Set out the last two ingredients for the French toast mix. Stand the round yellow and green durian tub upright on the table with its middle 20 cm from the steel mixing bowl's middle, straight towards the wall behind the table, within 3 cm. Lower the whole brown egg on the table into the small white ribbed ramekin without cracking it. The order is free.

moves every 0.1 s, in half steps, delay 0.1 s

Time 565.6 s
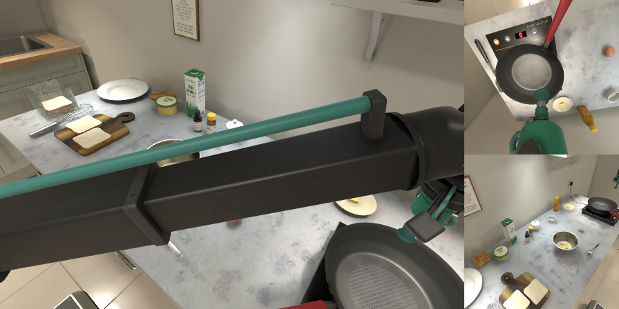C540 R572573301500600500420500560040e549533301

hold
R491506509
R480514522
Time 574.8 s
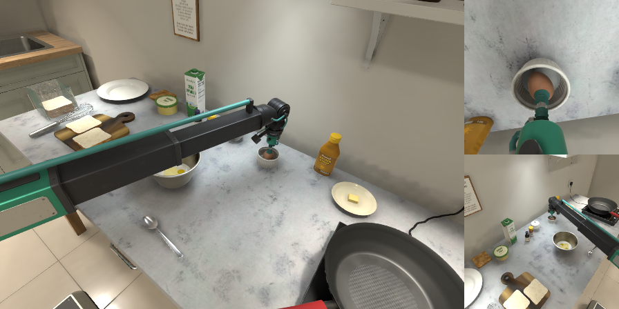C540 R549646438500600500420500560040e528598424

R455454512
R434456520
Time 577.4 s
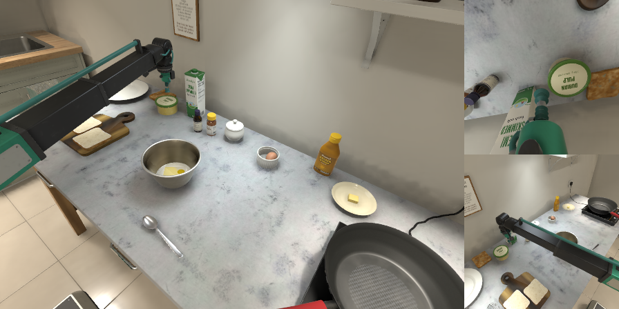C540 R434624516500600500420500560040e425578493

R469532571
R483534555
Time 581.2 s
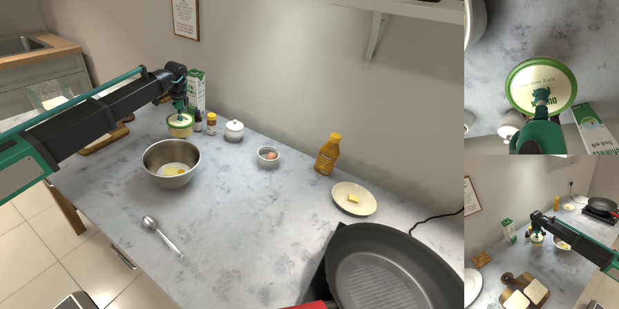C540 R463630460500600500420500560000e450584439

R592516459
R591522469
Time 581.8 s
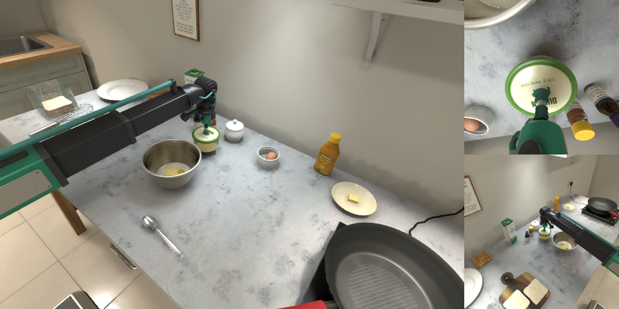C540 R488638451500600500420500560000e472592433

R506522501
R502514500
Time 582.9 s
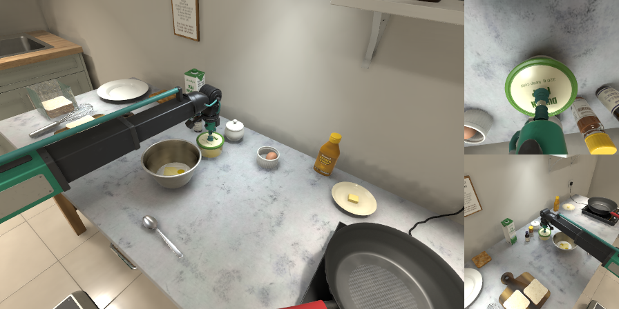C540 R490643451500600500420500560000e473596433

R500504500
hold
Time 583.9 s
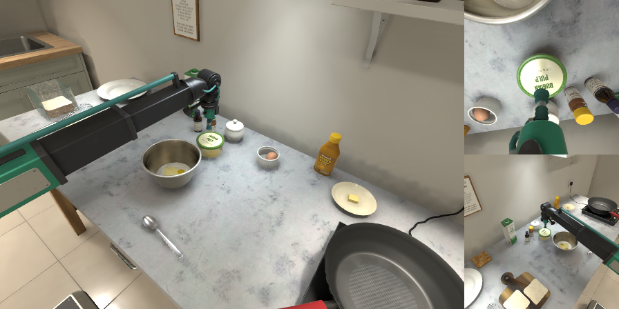C540 R488624449500600500420500560040e471579431

R475436471
R476452474
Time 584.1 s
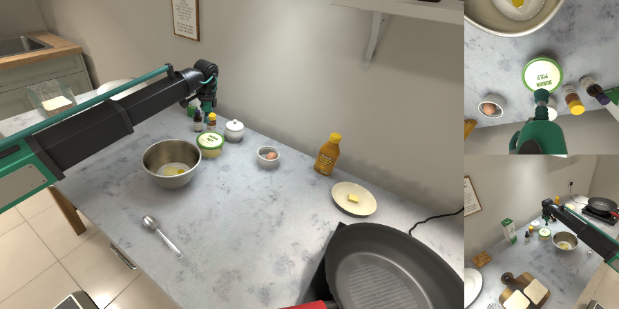C540 R485617446500600500420500560040e468573428

R480468478
R487482487
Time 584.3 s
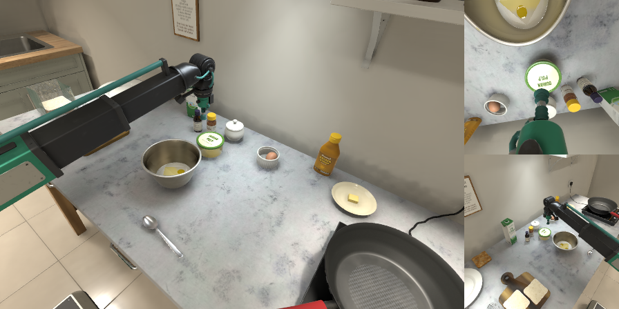C540 R483613444500600500420500560040e466570426

R494494495
hold
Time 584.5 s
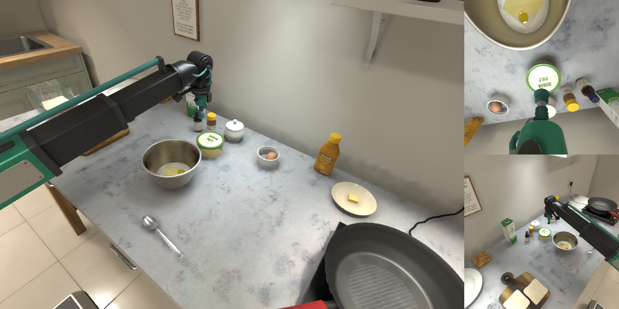C540 R482613443500600500420500560040e465569425

R500500500
hold
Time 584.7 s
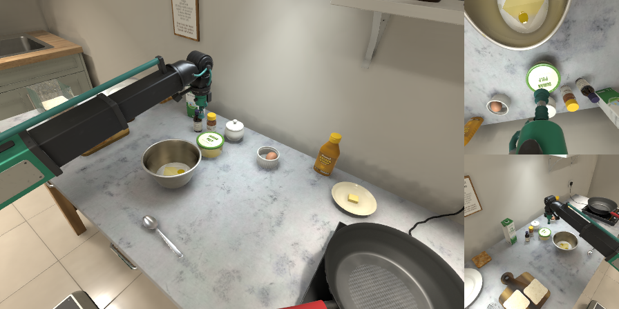C540 R482613443500600500420500560040e465569425

hold
hold
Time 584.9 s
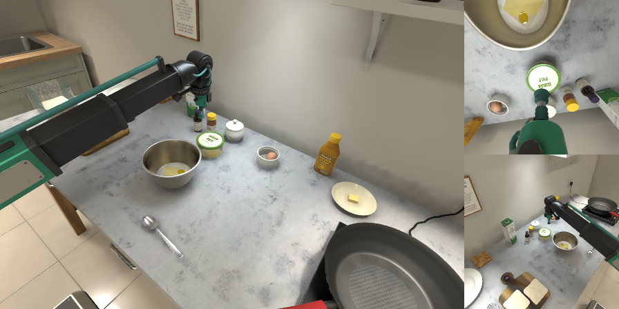C540 R482613443500600500420500560040e465569425

hold
hold
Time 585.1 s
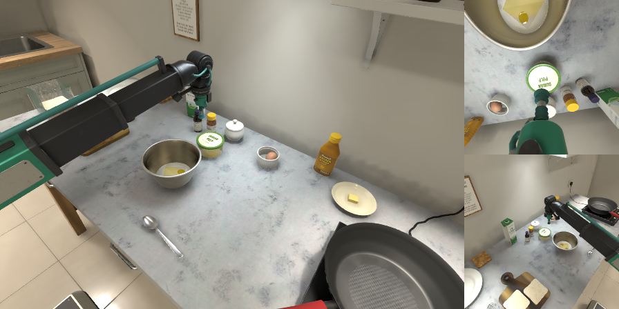C540 R482613443500600500420500560040e465569425

hold
hold
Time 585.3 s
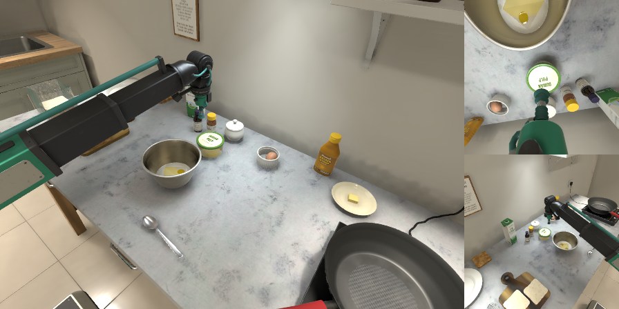C540 R482613443500600500420500560040e465569425

done
